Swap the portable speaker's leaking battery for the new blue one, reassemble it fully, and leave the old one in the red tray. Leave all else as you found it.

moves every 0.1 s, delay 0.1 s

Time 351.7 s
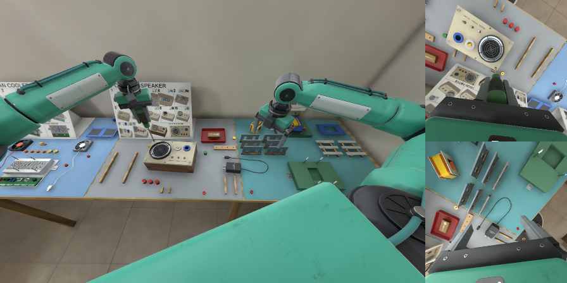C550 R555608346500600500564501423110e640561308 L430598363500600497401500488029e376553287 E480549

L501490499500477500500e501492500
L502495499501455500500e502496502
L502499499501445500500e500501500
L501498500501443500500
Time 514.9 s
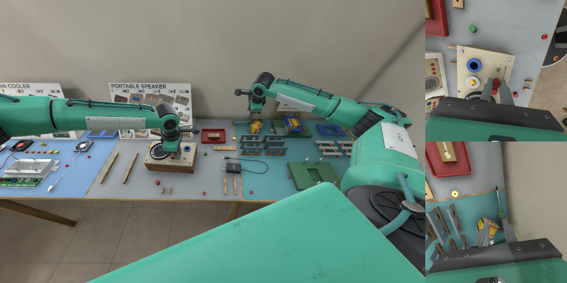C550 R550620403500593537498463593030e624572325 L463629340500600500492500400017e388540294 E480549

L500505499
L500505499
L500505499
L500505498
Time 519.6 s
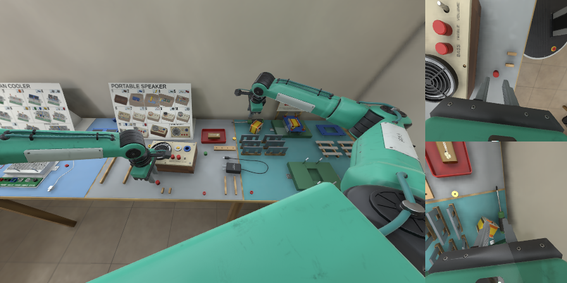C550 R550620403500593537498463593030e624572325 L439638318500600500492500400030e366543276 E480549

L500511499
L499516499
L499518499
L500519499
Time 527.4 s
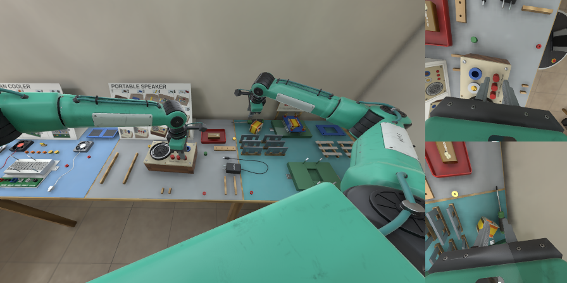C550 R550620403500593537498463593030e624572325 L470624339500600500492500400030e392540296 E480549

L499461499
L500463499
L499469499
L499476499
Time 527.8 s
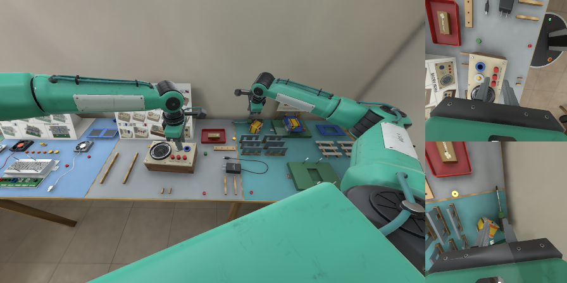C550 R550620403500593537498463593030e624572325 L470608339501600500492500400030e391531293 E480549

L499485499
L500493499
hold
hold
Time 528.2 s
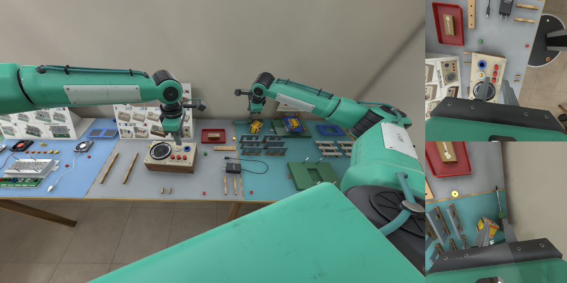C550 R550620403500593537498463593030e624572325 L470602339501600500492500400030e391528292 E480549

hold
hold
hold
hold
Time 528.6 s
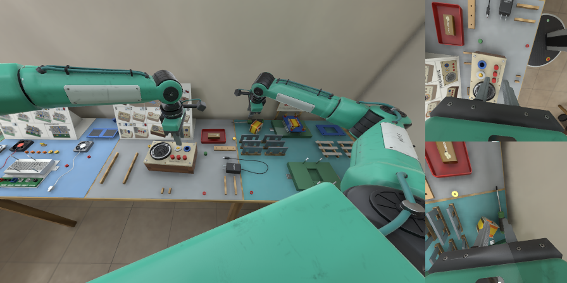C550 R550620403500593537498463593030e624572325 L470603339500600500492500400030e391528292 E480549

hold
hold
hold
hold
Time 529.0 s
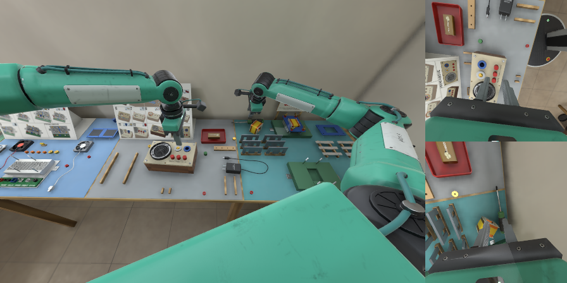C550 R550620403500593537498463593030e624572325 L470603339500600500492500400030e391528292 E480549

done
